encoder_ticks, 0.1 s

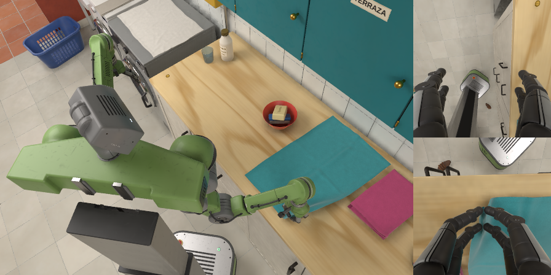R joints 76 -15 31 99 115 154 -6, 163 -516 75, 0 0 -100, 71 71 0, 1, tips 18 -5 148, 18 12 148, -18 9 148, -18 -8 148. L joints 13 31 70 15 114 156 -132, 605 314 314, 0 0 -100, 60 -80 0, 126, tips 18 74 147, 18 -74 147, -18 -74 147, -18 74 147. Torso joints 837. Camera -333 -422 1395, 52 21 -83, 18 -97 -14
2910,1874,2405,3175,3353,3803,1977,1,18,-5,148,18,12,148,-18,9,148,-18,-8,148,2193,2402,2842,2217,3339,3819,543,126,18,74,147,18,-74,147,-18,-74,147,-18,74,147,837

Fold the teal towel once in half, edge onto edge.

2890,1863,2413,3186,3345,3816,1987,0,18,5,143,18,-3,142,-18,-7,141,-18,8,141,2193,2402,2840,2217,3340,3818,543,126,18,74,147,18,-74,147,-18,-74,147,-18,74,147,837
